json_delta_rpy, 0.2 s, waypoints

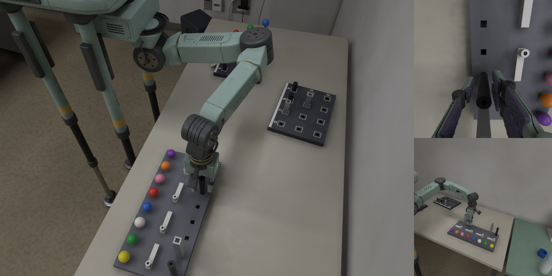R 510 -363 63, 0 0 -100, -100 1 0, 32. Base. Camera 667 -814 876, -19 60 -78, 96 28 -1

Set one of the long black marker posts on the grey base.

{"arm": {"position": {"x": 0.0, "y": 0.0, "z": 0.9}, "grip": 0.00}, "base": {"forward": 0.0, "left": -0.1, "turn_left": 0.0}}
